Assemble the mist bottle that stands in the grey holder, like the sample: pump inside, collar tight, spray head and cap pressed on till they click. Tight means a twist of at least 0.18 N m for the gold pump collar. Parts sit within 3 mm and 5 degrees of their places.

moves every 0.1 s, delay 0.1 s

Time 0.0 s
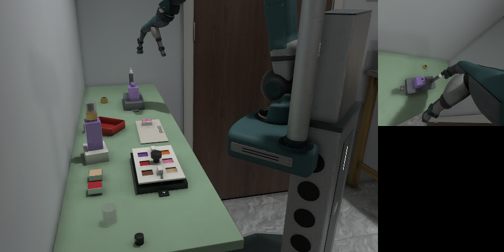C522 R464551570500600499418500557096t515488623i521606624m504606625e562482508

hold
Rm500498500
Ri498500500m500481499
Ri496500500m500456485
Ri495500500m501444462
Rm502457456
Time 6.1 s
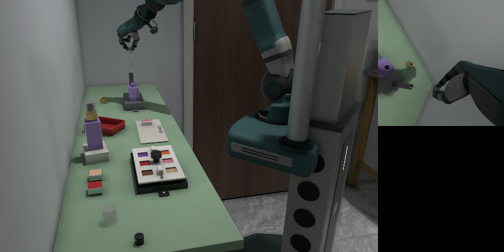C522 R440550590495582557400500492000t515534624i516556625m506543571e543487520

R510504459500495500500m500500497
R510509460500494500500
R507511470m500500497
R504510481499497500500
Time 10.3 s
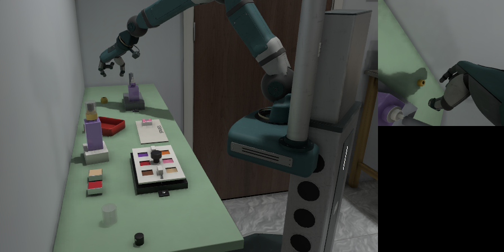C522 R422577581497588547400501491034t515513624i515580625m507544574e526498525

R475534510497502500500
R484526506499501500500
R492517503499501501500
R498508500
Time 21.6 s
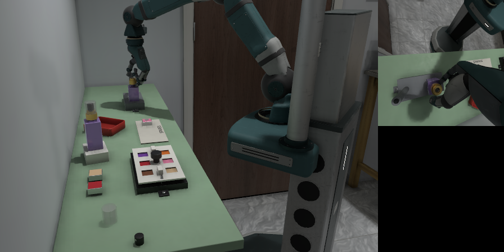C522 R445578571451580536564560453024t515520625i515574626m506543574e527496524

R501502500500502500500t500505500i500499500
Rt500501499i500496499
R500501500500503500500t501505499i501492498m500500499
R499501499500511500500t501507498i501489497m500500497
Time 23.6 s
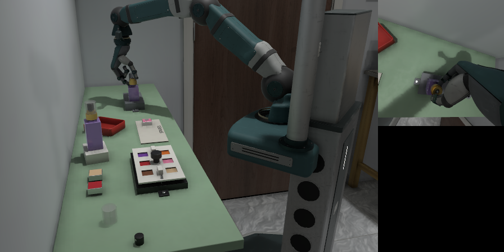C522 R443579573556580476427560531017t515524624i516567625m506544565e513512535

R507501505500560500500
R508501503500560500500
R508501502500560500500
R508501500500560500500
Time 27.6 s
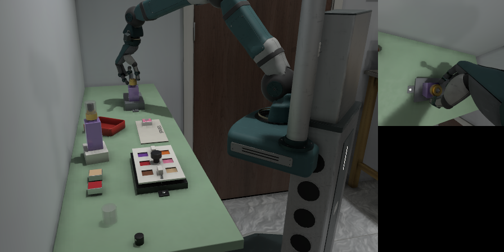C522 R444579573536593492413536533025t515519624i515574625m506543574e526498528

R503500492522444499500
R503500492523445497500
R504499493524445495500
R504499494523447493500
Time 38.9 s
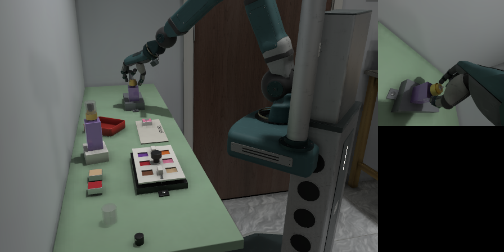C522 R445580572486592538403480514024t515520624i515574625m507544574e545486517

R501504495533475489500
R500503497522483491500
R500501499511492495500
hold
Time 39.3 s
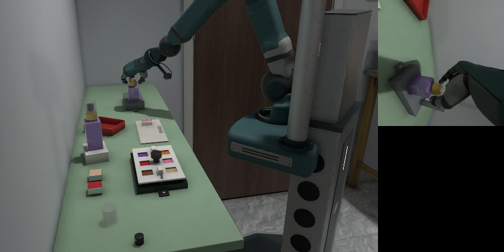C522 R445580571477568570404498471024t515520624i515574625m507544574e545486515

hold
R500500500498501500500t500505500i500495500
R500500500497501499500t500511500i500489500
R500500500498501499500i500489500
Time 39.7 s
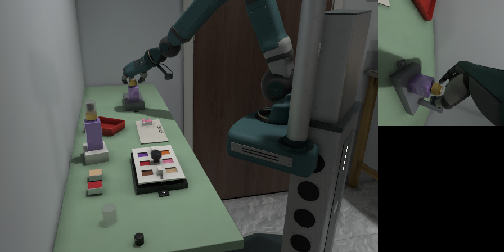C522 R445580571477567571405500469023t515521624i515573625m507544574e544486515

Rt500505499i501495499
R500500500499501500500t501511497i502489497m500500497
Rt502520493i504481493
R500501500499501500500t502521493i503480493m500500497
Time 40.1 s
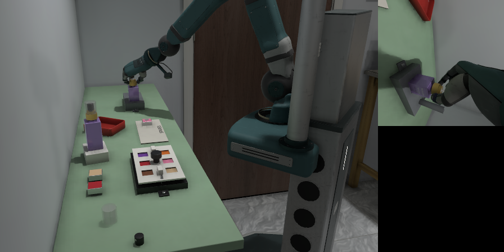C522 R445580571478568570405500470013t515527624i515566625m507544573e544486515

R500502500498501499500t502522493i503479493m500500497
R499501501493504498500m500500497
R498500502486509496500m500500497
R497499503477516496500m500500497
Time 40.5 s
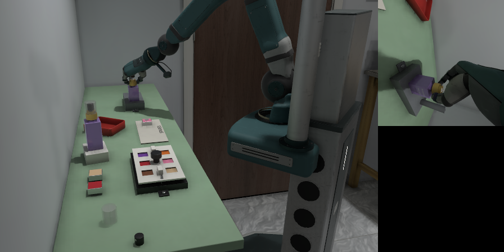C522 R445580571481572567404500473012t515528624i516566625m507544569e544486515

R497498505470524496500
R498499506468529499500t504522493m500500497
R498500506470532502500
R499500505472534505500m500500497
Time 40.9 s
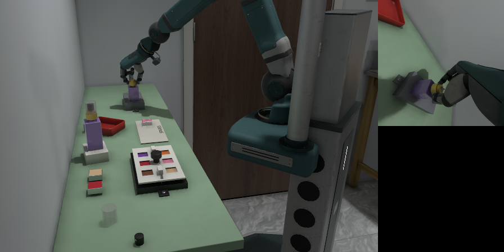C522 R444580572500593538400499503012t514528624i516565625m507544566e541488518

R500502506474536508500
R502502505476536511500
R503503504479535513500
R503503503484528512500t506522493m500501499
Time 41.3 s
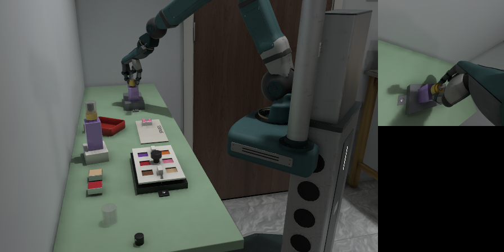C522 R444580572499600500414499551012t513528624i516565625m507544563e540489520

R502503502490519509500
R501503501495509505500
hold
hold
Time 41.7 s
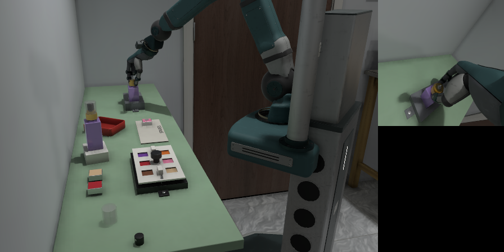C522 R445581572484598486433500574012t515528624i516565625m507545562e541488520

R500503501498504502500
R501503501495509506500
R502504500492515511500
R502505500490519515500
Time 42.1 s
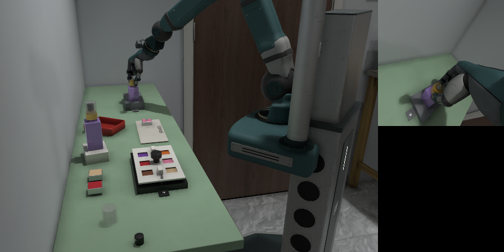C522 R445581573479596484437500578012t515528624i516565625m507545562e542488520

R503505500490520518500t506522493
R504505500490520520500
R504506500491518522500
R504506500492516523500
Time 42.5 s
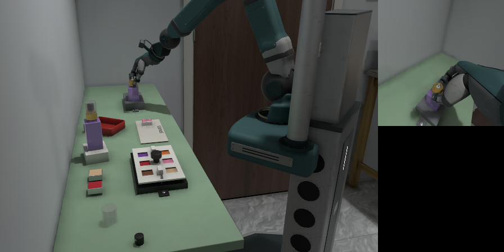C522 R445581572452585480461500592012t514528624i517565625m507545562e545487519

R504505501494512519500
R503504501496508513500t508521493
R501503501498504507500
hold
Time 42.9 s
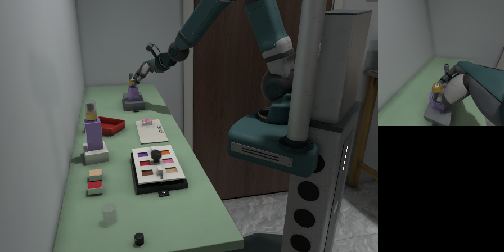C522 R445581572429568484478500597012t513529623i517566625m507545562e545487519

hold
R501502502501500499500t507516496i501484495
R500501502502499499500t503505499i500494499
R500499502502499499500t500499500i500501500
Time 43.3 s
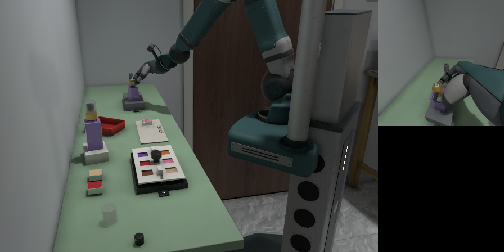C522 R445581572427567484478500598012t514529623i517567625m507545562e544487519

R501498502502499499500t500497500i500503500
R500496502507495496500t500495500i500505500
R499495501514490491500t501492501i499507500m500499505
R498495499524482485500t502491501i499505500m500498507
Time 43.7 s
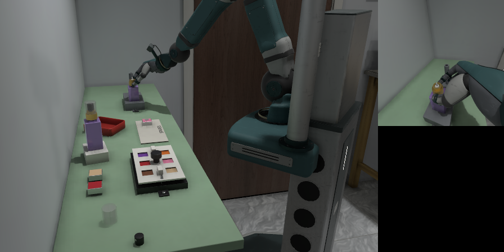C522 R445581572430570485475496597017t513526624i517570626m507545562e545487519

R497496498532475480500t502495501i499502500m500498508
R496497497536472477500t501499500m499500506
R496498496537470477500m499500505
R496499495537470477500
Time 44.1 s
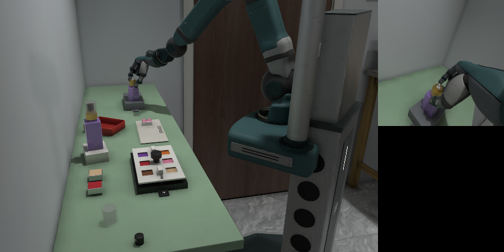C522 R445580572454589500442470575025t515519625i516574626m507543571e546486518

R497500494537470478500m500500502
R497502495537470478500
R498503496537470479500t494502500
R498505495537470479500
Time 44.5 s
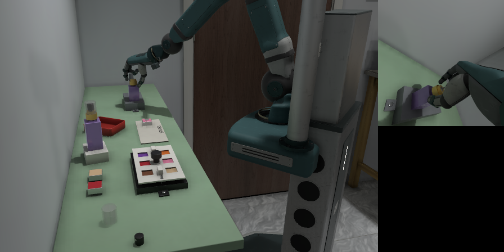C522 R445579572476591534409467524025t518519624i516574626m506543574e546486516

R499503494536471480500t499500500
R500502495529477485500
R500502498520485490500
R500501499510492495500
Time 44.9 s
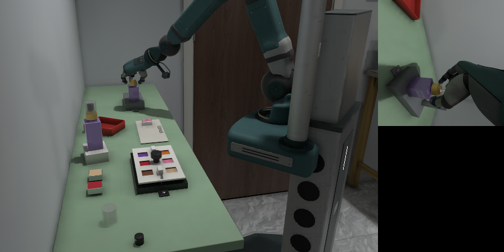C522 R445580571478572566403493476025t515519624i516574626m506543574e545486515

hold
hold
hold
R500500500499501499500t501512500i500488500
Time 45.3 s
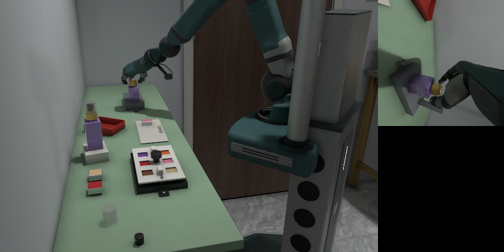C522 R445580571476566571405500469025t515519624i516574626m506543574e544486515

R500500500498501499500t501506499i500494499
R500499500498501499500t500503500
R500500500498501500500t500502500i500495499
Rt501511498i501486497m500500498
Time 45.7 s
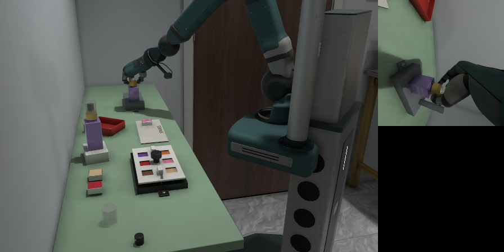C522 R445580571478568570405500470016t515525624i516568625m506543574e544486515

R500501500499501500500t502520494i503479494m500500497
R501502500t502523493i503478492m500500497
R501502500498501499500t502523493i503478492m500500497
R500501501493504498500m500500497
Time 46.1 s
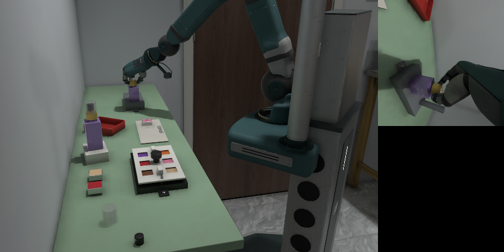C522 R445581571479570569404500471012t515527624i515564625m506543571e544486515

R499500502486508496500m500500497
R498499504477516496500m500500497
R497499505470524496500
R498500506468529499500m500500497
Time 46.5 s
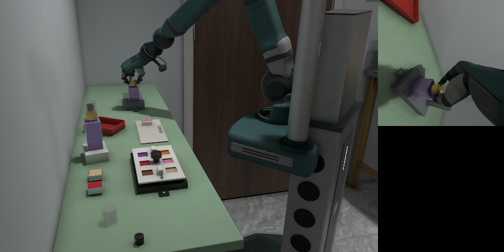C522 R444581571492585553401499487012t513527624i515564625m506543567e543487516

R499501506470532501500
R500501506472534505500t509523493m500500497
R502502507475535507500
R503502506481528507500t514523493m500501498
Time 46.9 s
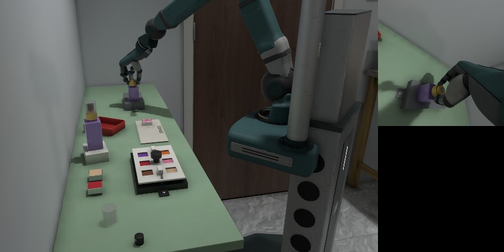C522 R444581571504599514405499532012t506527623i515563625m506544564e540489519

R503503505487520505500
R502503503494510503500
R501502501498504501500t515522493m500501500
R501502501
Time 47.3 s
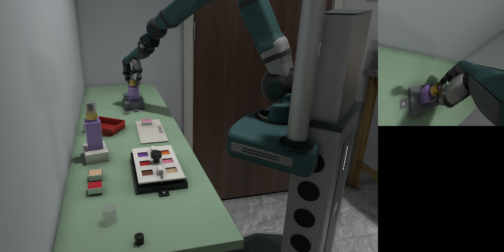C522 R444581572499600498416500554010t507528623i515563624m506544563e539489521

hold
R501503501500501501500
R501503501497505502500t516522493i503480493
R501503501494510504500
R502503501491516507500t517522493
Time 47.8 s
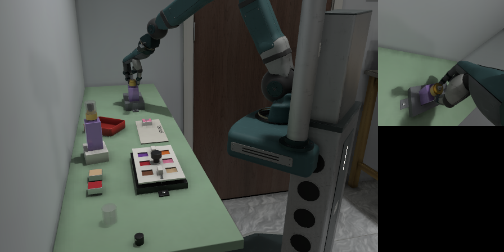C522 R444581572497600497417500556011t507529623i515563625m506545563e540489520

R503504501488521510500
R502505501487524513500
R501504500488523515500t516518495
R500504499491517513500t508517495i504480492
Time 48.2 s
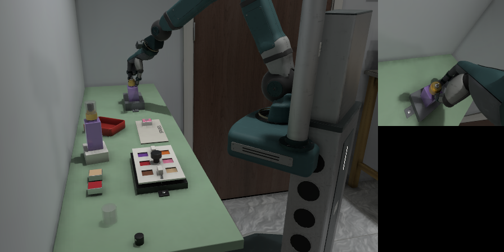C522 R445581573482597484435500576007t509532622i515563625m506545563e542488520

R499504499494511509500
R499504499497506505500
hold
R498504499
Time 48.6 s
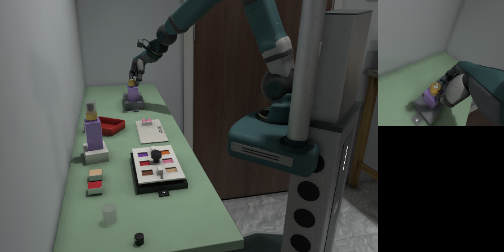C522 R445581572466592480450500587005t506535621i517563625m506545563e544487519

hold
Rt511513497
R498502498t510506499i500488496m500499502
R497501498501499500500t508493502i499502499m500500506
Rt509484503i498513500m500499510
R498500499500501500500t510483504i499514501
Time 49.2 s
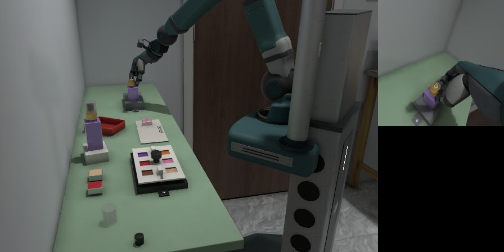C522 R445581572466592480450500586006t505533621i516563625m506544565e544487519

R499494500499501501500t509485502i499513501
R501486500t503494501i500505501m500500502
R501477498t500499500i500501500
R501472494501498499500i500498500
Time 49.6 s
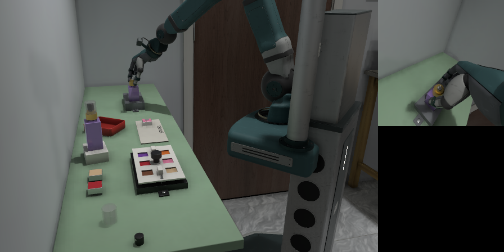C522 R445578572465592480450500587031t516515625i515578625m506544573e544487519

R503473479503493498500m500500501
R505479462505488498500t500501500
R507487450507484498500
R507492447507482497500
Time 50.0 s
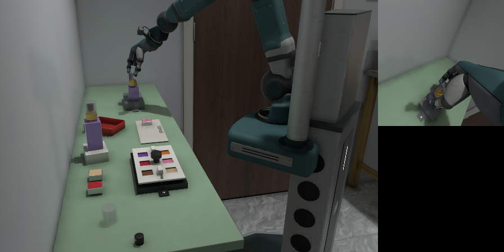C522 R446568564469593481443498582029t515517625i515576625m506544574e552484513

R506496446507482497500
R506499446507482497500
R506501446507481498500
R506501446507481498500
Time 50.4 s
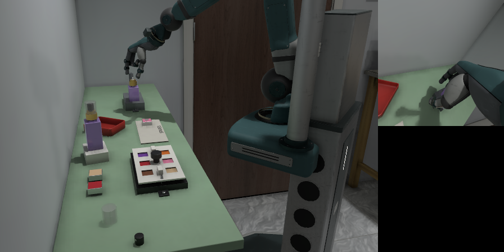C522 R450566543476596484424492564028t515517625i515576625m506544574e561482506

R506502447506481498500
R506502448506482499500
R506503449506482499500
R507504449506481499500
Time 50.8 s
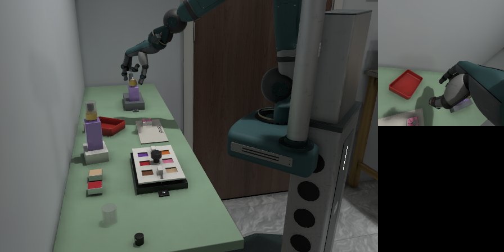C522 R453567523482598489410488541028t515517625i515576625m506544574e568481503

R507504450506481499500
R507505450506481500500
R506505451506481501500
R507505451506481501500
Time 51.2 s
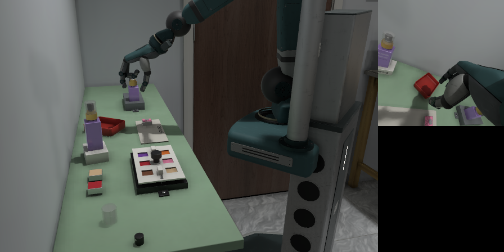C522 R457568504485599494402486515028t515517625i515576625m506544574e572481502

R507504451506481501500
R508505451506481501500
R508506452506481501500
R508506452506481501500
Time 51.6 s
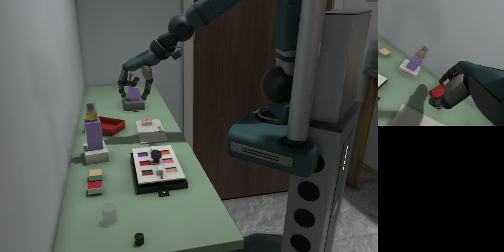C522 R460570486484599500402485487028t515517625i515576625m506544574e573481503

R508506452505482502500
R508506451505482502500
R508507451506481502500
R508507451506481503500
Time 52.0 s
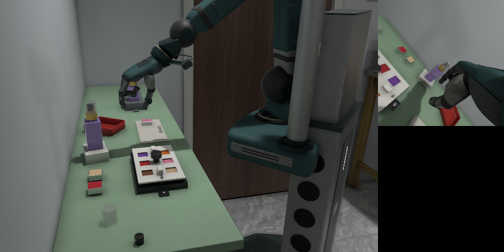C522 R463573468482598504409485461028t515517625i515576625m506544574e570481502

R509507450505481503500
R510507450505481503500
R510508450505481504500
R510508449505481504500
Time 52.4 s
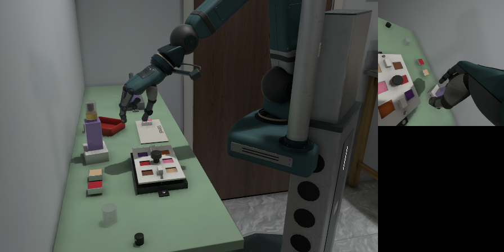C522 R466575449476597507424486437028t515517625i515576625m506544574e565481500

R511508449505482504500
R511509448505482505500
R512510447505481505500
R512510446505481506500
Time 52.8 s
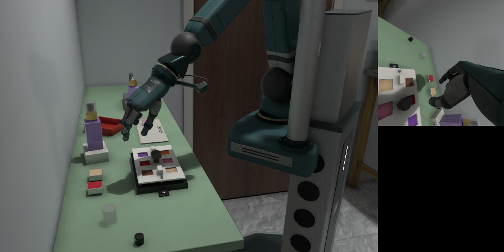C522 R469579430468594508443488418028t515517625i515576625m506544574e559482494

R512510445505482506500
R512511445505482506500
R512511444505482506500
R513512443504482507500
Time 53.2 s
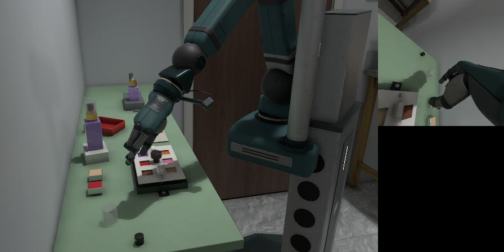C522 R473582409458591506467491406028t515517625i515576625m506544574e552485484

R513513442504483507500
R513513443504483507500
R512513447504484507500
R511513453503486507500
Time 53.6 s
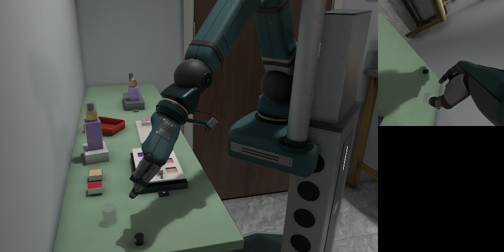C522 R477588383448585500495497400028t515517625i515576625m506544574e546492469

R509511465502490505500
R506509478501494503500
R504505490
hold
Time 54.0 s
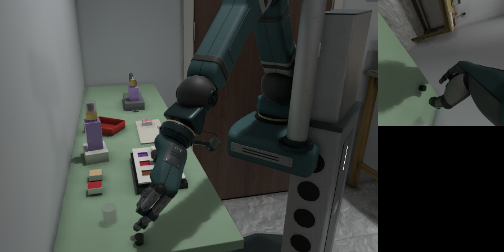C522 R479591371443582497507501400028t515517625i515576625m506544574e544496462

hold
hold
hold
R500505501t500505500i500495500
R499511503
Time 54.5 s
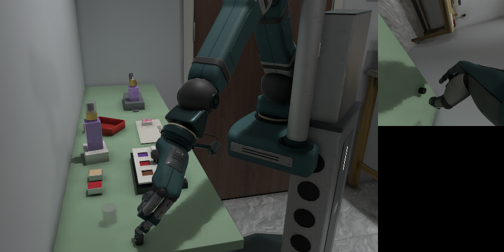C522 R480592370443582496507500400028t515517625i515576625m506544574e544496462

R498519504500501500500t500505500i500495500
R498523504t500504499i500496499m500500499
R499521503t500511498i501489498m500500497
R500514501t500503499i500496499m500500499
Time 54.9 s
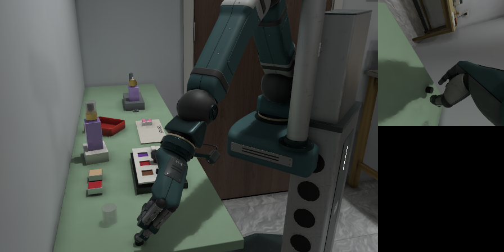C522 R479599372443582496507500400020t515522625i515571625m506544574e542498460

R500506500t500507499i501493499m500500498
Rt499495501i499506501m500500502
R500500500t500495501
Ri499506501
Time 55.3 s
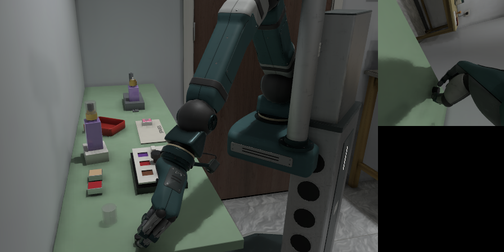C522 R479603372443582496506500400011t515529623i516564624m506544572e541500458

Rt500504500i500497500
R500501501i500496500
Ri500496500
R500501500t500504500i500496500
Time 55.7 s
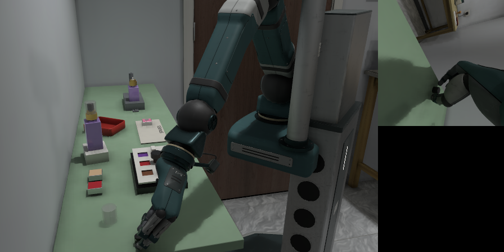C522 R479603372443582496506500400013t515527624i515567625m507544574e541500458

Rt500503500i500496500
Rt500503500i500496500
R500499500t500503500i500496500
R500495501t500503500i500496500
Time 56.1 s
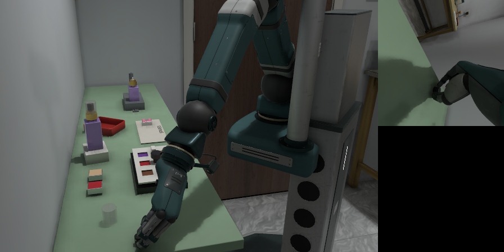C522 R479603372443582496506500400007t515531624i515563625m507544574e541500458

R500489504t500504500i501495500
R499480512500502500500t500502499i500497499
R497473522500503500500t500506498i501494498m500500498
R494470535500505500500t501510496i502490496m500500497
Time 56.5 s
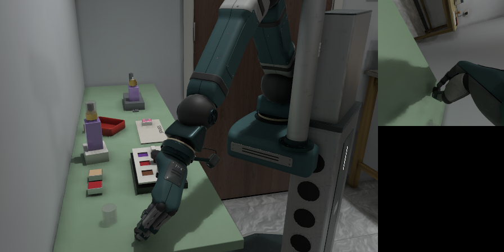C522 R479599374443582497506500400005t515533625i516561626m507544574e542497461

R492472545500506500500t501511497
R491476550500507500500t501512496i501489496m500500497
R490479552500508500500m500500497
R489482554500509500500i501489496m500500497
